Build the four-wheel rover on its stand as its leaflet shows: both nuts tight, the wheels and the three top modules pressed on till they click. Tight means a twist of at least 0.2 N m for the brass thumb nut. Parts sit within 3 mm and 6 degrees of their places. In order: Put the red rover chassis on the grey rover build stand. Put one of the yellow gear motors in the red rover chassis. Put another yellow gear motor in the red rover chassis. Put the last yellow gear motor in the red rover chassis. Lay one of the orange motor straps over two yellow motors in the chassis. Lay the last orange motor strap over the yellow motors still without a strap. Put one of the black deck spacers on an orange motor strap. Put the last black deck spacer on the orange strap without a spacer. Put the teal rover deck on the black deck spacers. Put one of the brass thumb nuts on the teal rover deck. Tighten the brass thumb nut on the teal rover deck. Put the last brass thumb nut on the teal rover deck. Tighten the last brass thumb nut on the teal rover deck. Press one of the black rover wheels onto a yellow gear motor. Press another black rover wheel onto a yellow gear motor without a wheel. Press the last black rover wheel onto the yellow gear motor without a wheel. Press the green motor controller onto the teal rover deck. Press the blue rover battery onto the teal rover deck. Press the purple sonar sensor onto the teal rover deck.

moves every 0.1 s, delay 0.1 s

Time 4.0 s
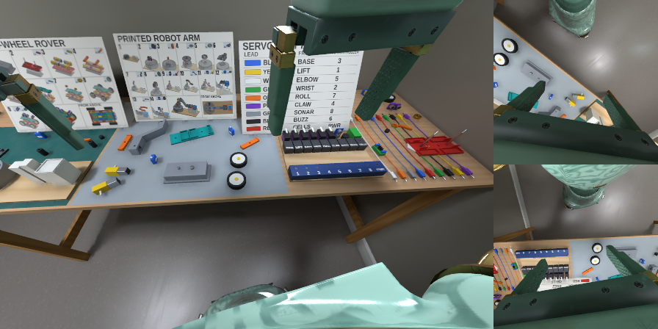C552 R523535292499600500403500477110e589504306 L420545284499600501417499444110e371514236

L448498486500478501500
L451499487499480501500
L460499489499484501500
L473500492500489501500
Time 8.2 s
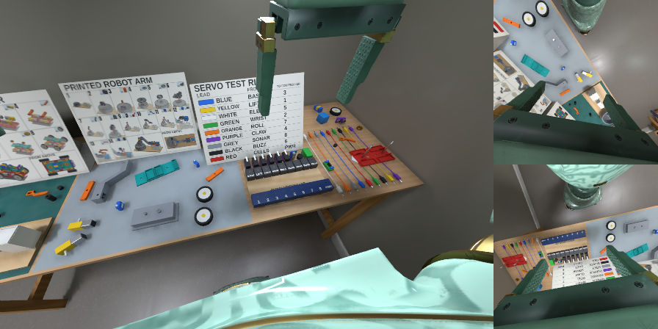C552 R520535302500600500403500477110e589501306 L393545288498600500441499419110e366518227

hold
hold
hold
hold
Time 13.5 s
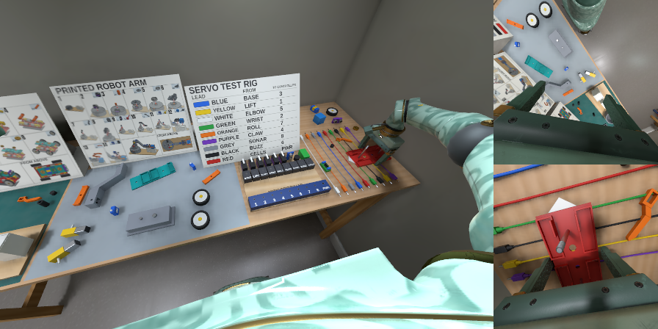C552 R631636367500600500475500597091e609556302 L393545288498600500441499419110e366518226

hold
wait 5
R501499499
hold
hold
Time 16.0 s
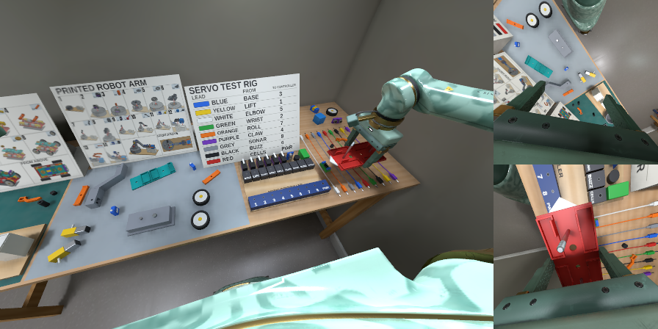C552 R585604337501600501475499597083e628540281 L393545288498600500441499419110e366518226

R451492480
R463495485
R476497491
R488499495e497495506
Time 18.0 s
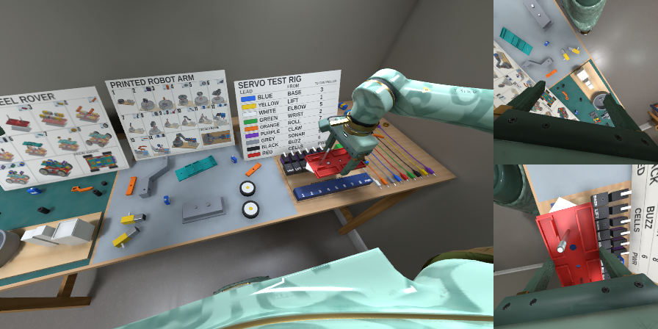C552 R568601330501600500475500597083e625538287 L394545288499600500441499419110e367518226

hold
hold
hold
hold
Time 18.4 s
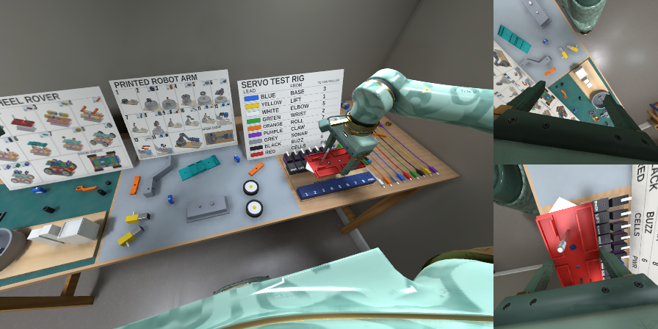C552 R568602330500600500475500597083e624538287 L393545288498600500441499419110e366518226

hold
hold
hold
hold
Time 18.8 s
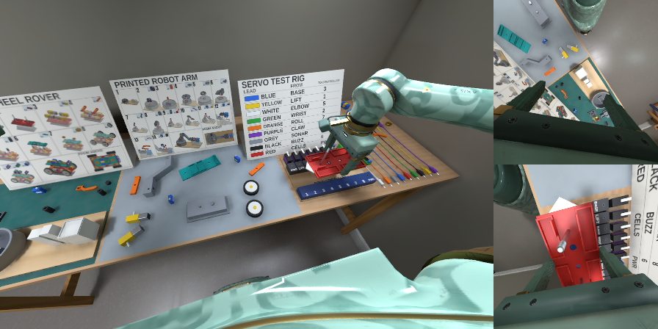C552 R568602330500600500475500597083e625538287 L393545288498600500441499419110e366518226

hold
R493500499500506500500
R485500498500513500500
R472502498500524500500
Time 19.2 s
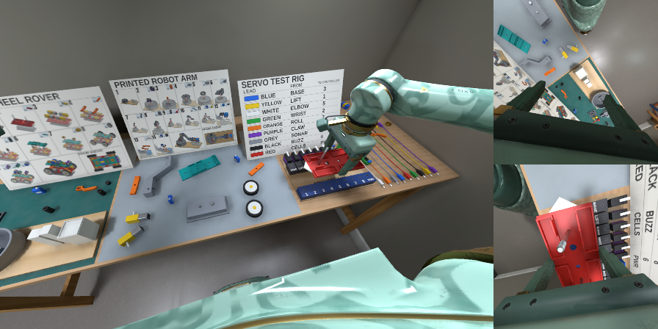C552 R565602330501600500484500599083e623538289 L393545288498600500441499419110e366518226

R461504498500534500500
R454505497500539500500
R452504496500542501500
R453503496501543501500
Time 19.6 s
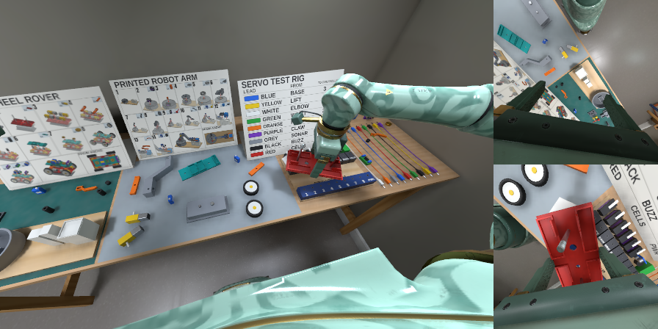C552 R547604329501600500538500592083e613541301 L393545288498600500441499419110e366518226

R453503495501543501500
R452503495500543500500
R451504496500544500500
R451505496501544501500
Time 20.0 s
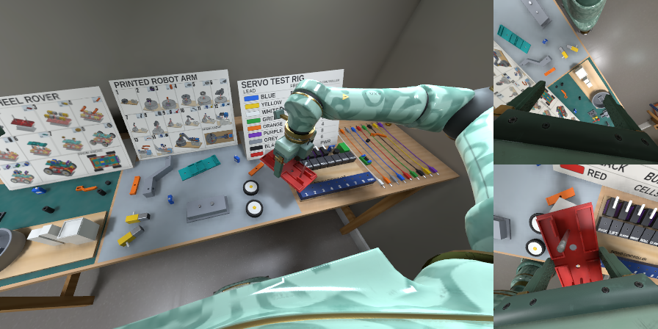C552 R526605327501600500586499551083e597546313 L393545288498600500441499419110e366518226

R451505495501543501500
R452503495500543501500
R452502496500543500500
R452504496500543500500
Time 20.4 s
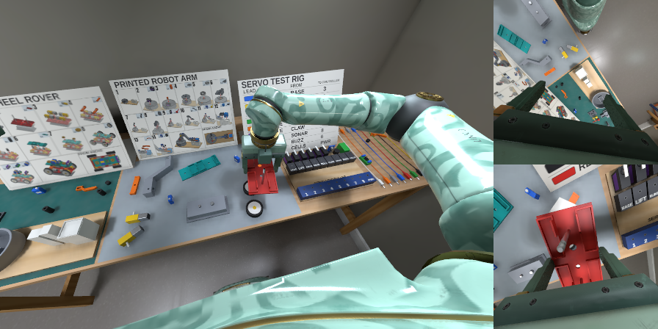C552 R505607326501600499599499489083e577553320 L393545288498600500441499419110e366518226

R451505496501544500500
R451505496501544501500
R451505496501543501500e452507500
R451504496501543501500e452501498
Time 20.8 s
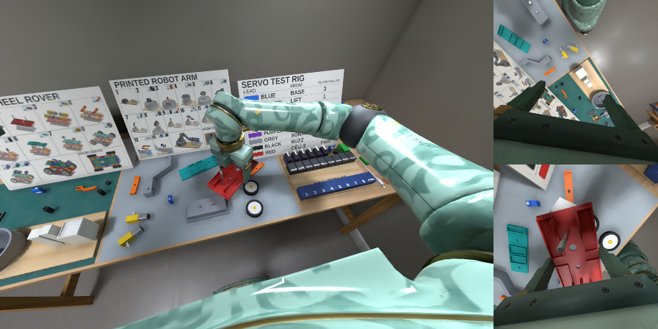C552 R484610324500600499573499431083e556559321 L393545288498600500441499419110e366518226

R451503496501542501500e452498495
R458504496500535501500e459497494
R469506497500527500500e469499493
R482512499501516500500
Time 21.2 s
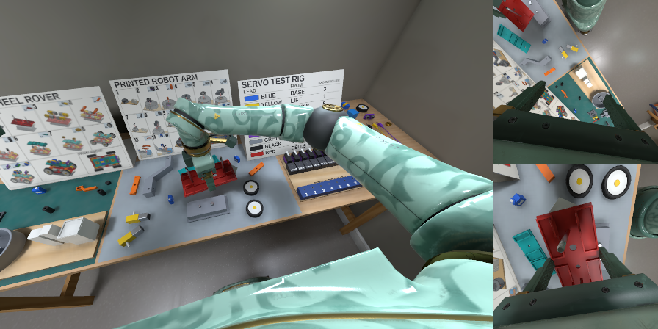C552 R466612323501600499529499404083e539558318 L393545288498600500441499419110e367518226

R493516500501507501500
R499516500
R501511501e500502500
R500506501
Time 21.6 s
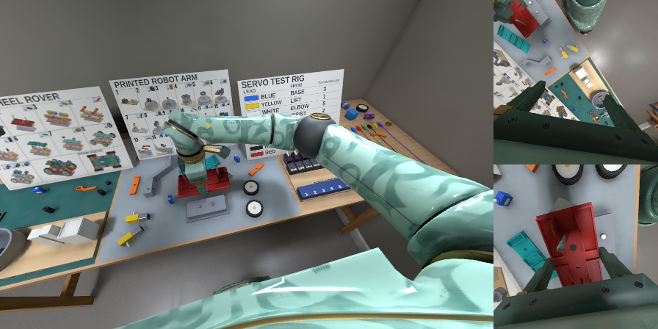C552 R464619323500600500523500403083e536562317 L393545288498600500441499419110e366518226

hold
R501499499
hold
R501499498
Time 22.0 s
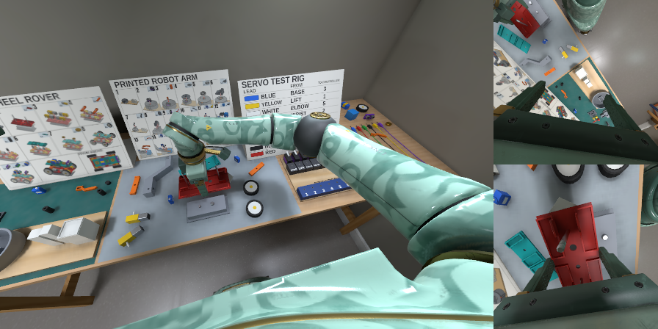C552 R464619323500600500523500403083e537561317 L393545288498600500441499419110e366518226

R501501493
R503503487
R505505479
R506506473
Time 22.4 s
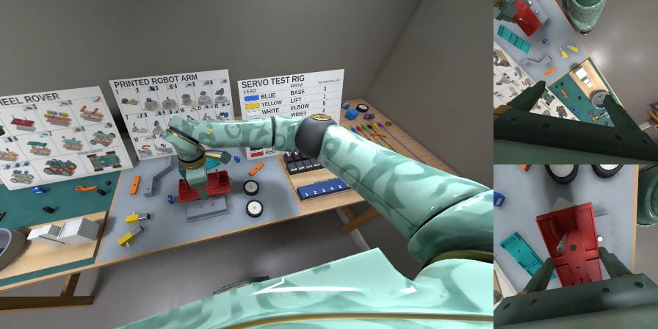C552 R465620318500600500523500403083e538563317 L393545288498600500441499419110e366518226

R505506470
R503505472
R502504482
R501505492
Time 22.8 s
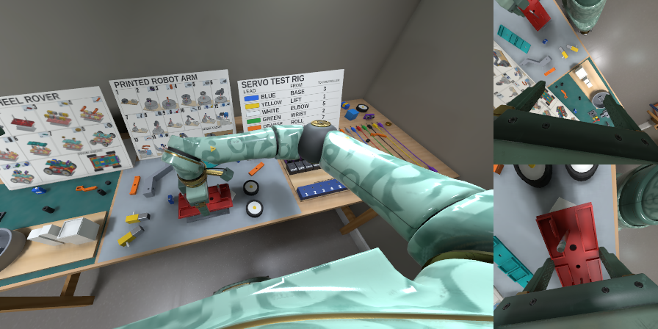C552 R466623307500600500523501403083e539566316 L393545288498600500441499419110e367518226

R501508498
R500510500
R500510500
R501508500
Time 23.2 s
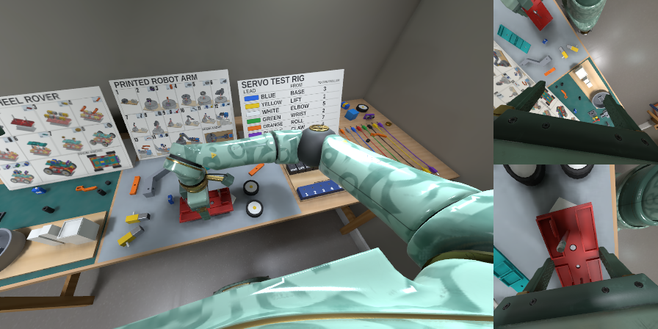C552 R466627307500600500523500403083e539569315 L393545288498600500441499419110e367518226

R501505500
hold
hold
R501501500500500499514
hold
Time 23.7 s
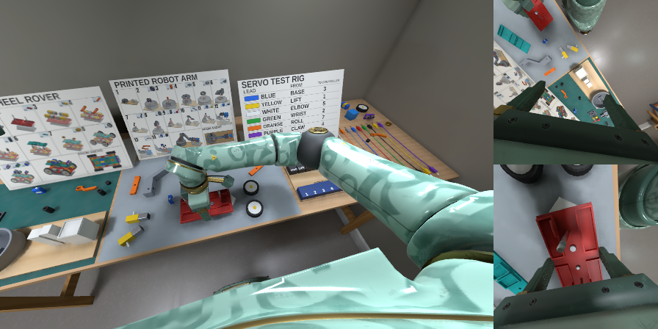C552 R466628307500600500523500403083e539569315 L393545288498600500441499419110e366518226

hold
hold
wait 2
R500482499 L506506502500506500468
R501466499 L512515506500513500500
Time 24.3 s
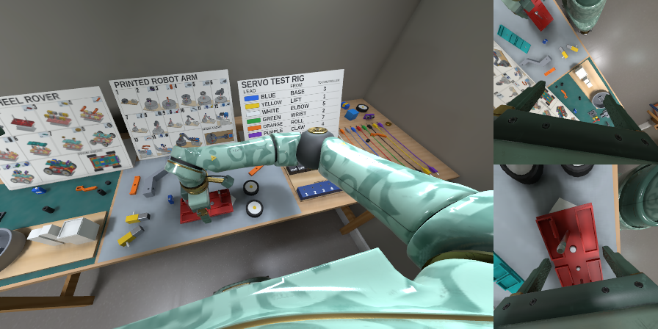C552 R467628307501600500523500403097e538568315 L394545288498600500440499420110e366518227

R504461500 L520531510500521500500
R509467502 L525547513500527500500
R522478505 L527556514500529500500
R536489508 L527559514500528500500
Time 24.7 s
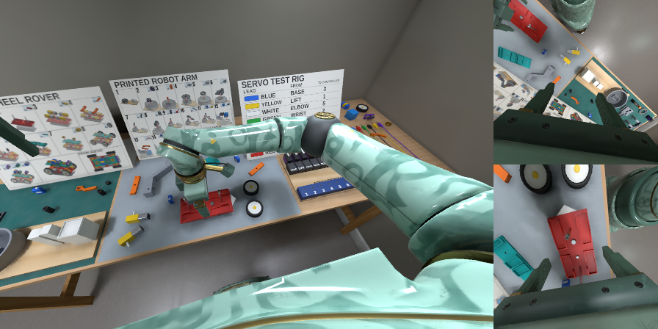C552 R469613308500600500523500403097e543560319 L402561293498600500417498444078e366524233

R549494511 L525560512500525499500
R557494513500500500500 L521562509500522499500
R560495514 L513562505501515499500
R560496514 L506562502501509500500
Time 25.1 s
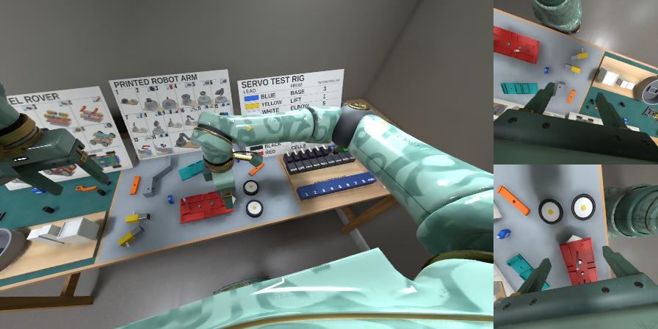C552 R490610312499600500523501403097e566558321 L412587298498600500403498475078e367532241

R559496514 L503561501501504500500
R559495514 L502559501
R560494513 L501553500
R560493513 L500545499
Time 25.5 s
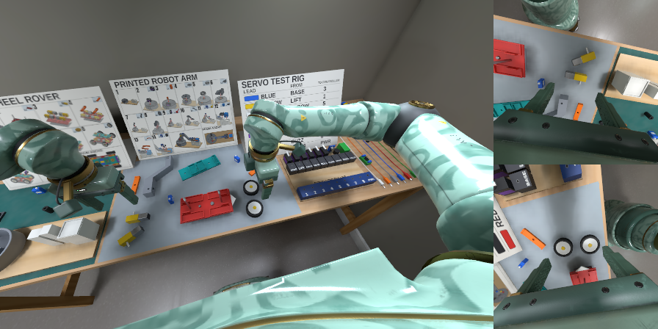C552 R515608318499600500523500403097e591554314 L413612298498600500402498480078e368543244

R560494512 L499530499
R560495511 L499517499
R560496512 L500507499
R560496512499500500500
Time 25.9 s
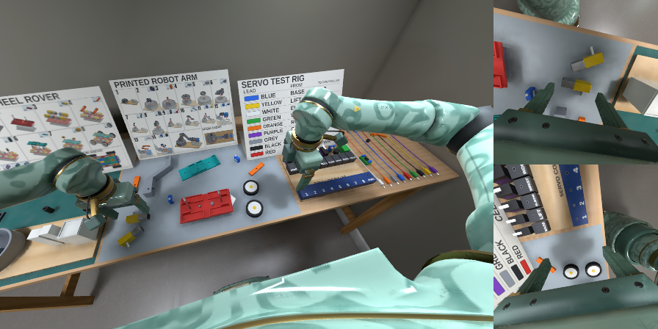C552 R540605324500600500523500403097e613549301 L413624298498600500402499480078e369547245

R557496512
R551496511
R537496509
R524497506
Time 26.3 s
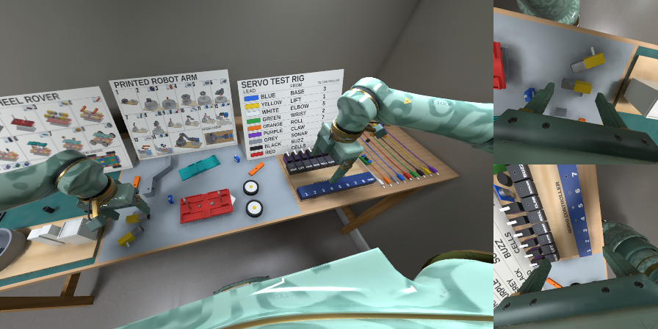C552 R563604329499600499523500403097e624545287 L413624298498600501402499480078e369547245

R512498503
hold
hold
hold
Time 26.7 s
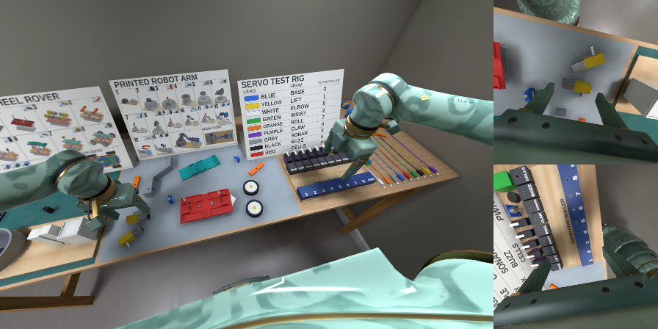C552 R568603330499600499523499403097e625544285 L413624298498600501402499480078e369547245

hold
hold
R499500500
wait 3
L499506500
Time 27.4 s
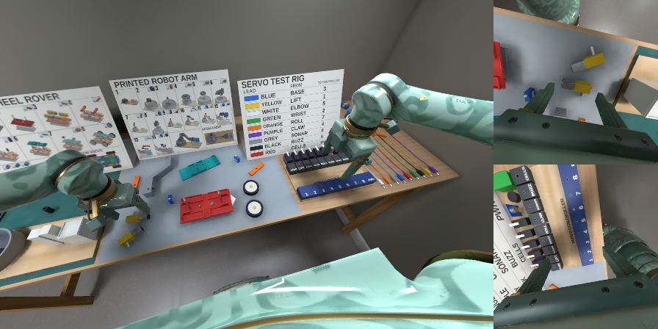C552 R567603330500600499523499403097e625544286 L413624298498600501402498480078e369547245

L499513500500501500500
L499518499
L500519499
L500515499
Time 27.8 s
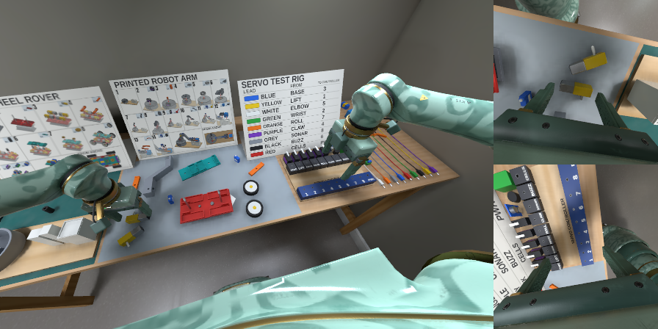C552 R567603330500600499523499403097e625544286 L413630298498600501402498481078e369550246

L500508500
L500503500
hold
hold
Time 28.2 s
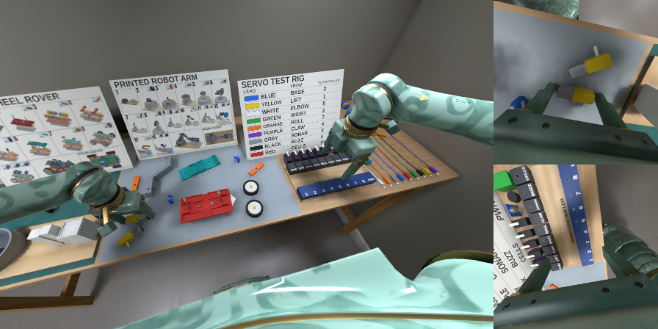C552 R567603330500600499523499403097e625544286 L413633298498600501402498481078e370551246

L500500500500500500476
hold
hold
hold
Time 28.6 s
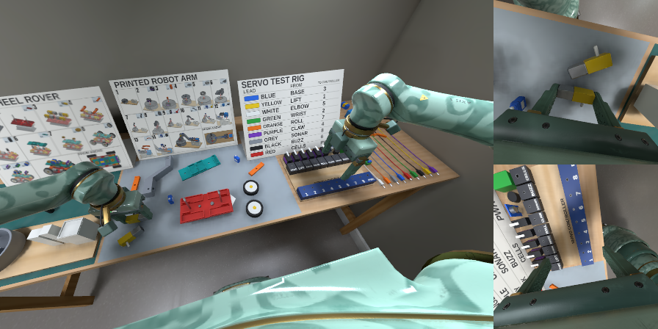C552 R567603330500600499523499403097e625544286 L413633298498600501402498481063e370551246

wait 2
L500492500
L500482500
L500467499
L501456499
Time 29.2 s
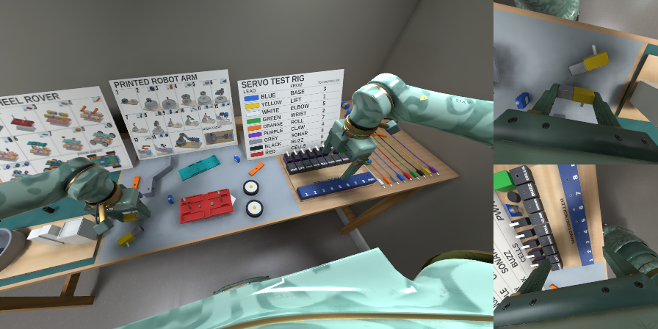C552 R567603330500600499523499403097e625544286 L413626298498600501402499481063e369548245

L509455502
L519463506
L534476512500499500500
L546488515500498500500
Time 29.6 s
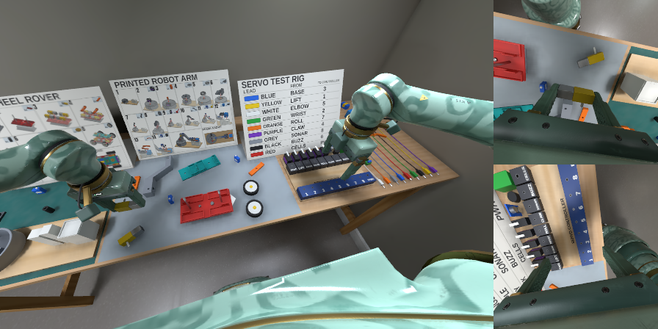C552 R567603330500600499523500403097e625544286 L421611301498600501402499480063e371542250

L553495517
L555498518500499499500
L554499517500498499500
L551500515
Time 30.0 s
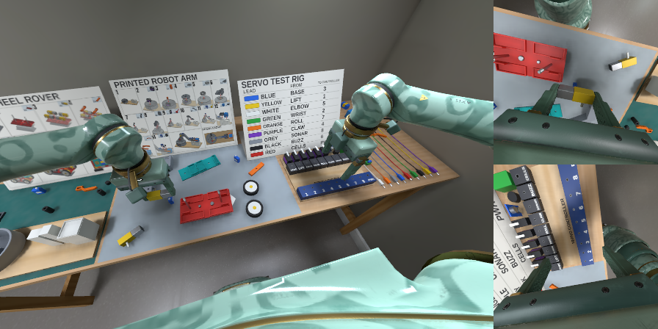C552 R567603330500600499523499403097e625544286 L443609308498600500403498478063e383543269

L538504511500499500500
L524508507
L511515504
L504520502
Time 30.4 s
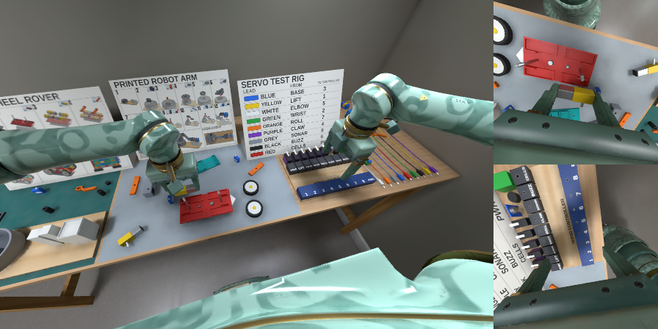C552 R567603330500600499523499403097e625544286 L455613312498600500403498477063e393546277

L500518500
L499512499
hold
hold
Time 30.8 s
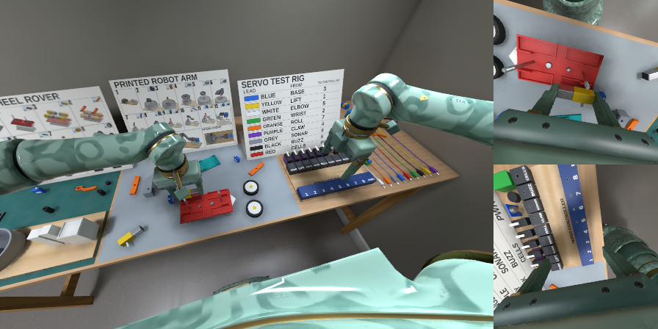C552 R567603330499600499523499403097e625544286 L455619312498600500403498477063e393549277

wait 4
L500499499
hold
hold
hold
L500501500501499497500
L501503500502499494500
